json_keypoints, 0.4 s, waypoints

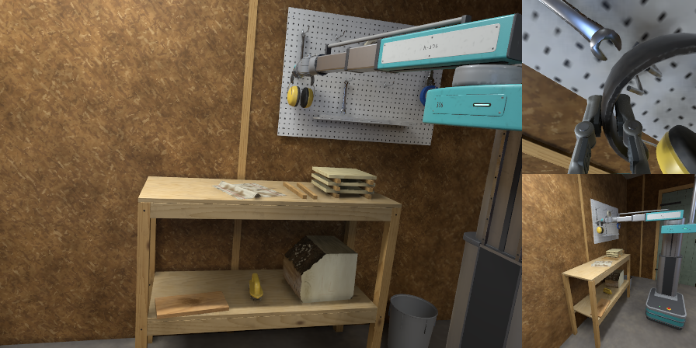R 233 -964 1441, -3 -100 0, -65 2 -76, 10. Camera 760 760 1242, -22 -96 -17, -97 21 8
{"arm": {"points": [236.3, -843.9, 1440.8, 242.7, -964.1, 1452.4, 223.0, -963.5, 1429.4]}}

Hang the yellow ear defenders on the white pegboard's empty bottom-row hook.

{"arm": {"points": [237.3, -872.6, 1437.4, 239.3, -993.0, 1438.7, 226.2, -991.8, 1423.5]}}
